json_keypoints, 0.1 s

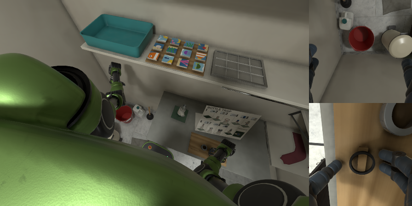R 313 -417 25, 2 1 -100, 96 29 3, 57, tips 0 -38 145, 12 36 146, -12 37 146. L 442 593 199, 0 0 -100, -100 0 0, 126, tips 0 75 145, 12 -74 147, -12 -74 147. Base. Camera 90 30 1029, 41 21 -89, 45 -89 0
{"right": {"points": [310.4, -418.3, 145.1, 276.5, -428.0, 24.2, 349.9, -405.4, 26.2], "thumb": [0.0, -37.6, 145.2], "index": [11.5, 36.0, 146.0], "middle": [-11.5, 36.6, 146.4]}, "left": {"points": [442.2, 592.8, 319.1, 368.9, 592.6, 199.2, 515.0, 592.6, 198.9], "thumb": [0.0, 75.2, 145.4], "index": [11.5, -74.1, 146.5], "middle": [-11.5, -74.1, 146.5]}, "base": [0.0, 0.0, 0.000]}

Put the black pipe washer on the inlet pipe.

{"right": {"points": [310.4, -418.3, 144.6, 278.9, -427.4, 23.7, 347.7, -406.1, 25.6], "thumb": [0.0, -33.7, 145.2], "index": [11.5, 32.0, 146.0], "middle": [-11.5, 32.6, 146.4]}, "left": {"points": [442.2, 593.0, 319.0, 368.8, 592.7, 199.2, 514.9, 592.8, 198.8]}, "base": [0.1, 0.1, 0.000]}
